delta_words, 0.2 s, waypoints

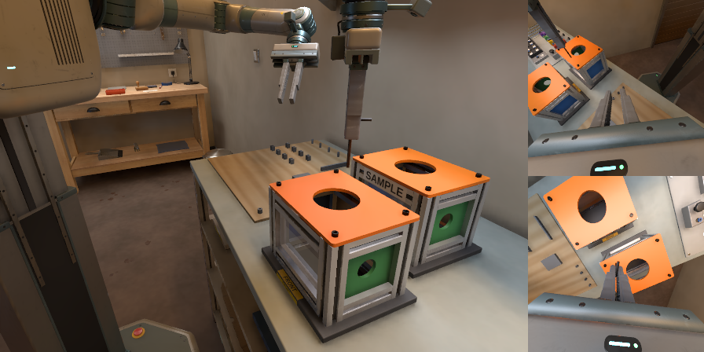R 154 154 531, 0 100 0, -21 0 -98, 4. L 56 141 824, -23 71 -67, -95 0 32, 20. Base. Camera 422, -1 41 91, 100 3 0

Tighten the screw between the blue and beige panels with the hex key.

R left 8 down 4 away 20 ccw 31 close 4 L right 0 B500500500
